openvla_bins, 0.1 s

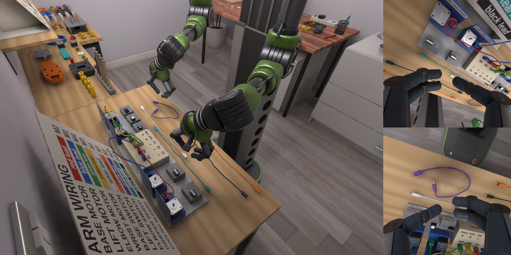R -135 -145 987, -4 74 67, 85 38 -37, 18, tips 0 -18 129, 12 17 130, -12 17 130. L -6 74 676, -17 64 75, -89 -43 16, 17, tips 0 18 130, 12 -17 130, -12 -16 130. Base. Camera 1502, 2 -72 -70

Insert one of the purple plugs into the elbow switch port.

122 131 132 145 129 110 37 128 129 129 128 128 128 128 127 127 128 128 128 128 128 128 36 128 128 128 128 128 128 128 128 128 128 128 128
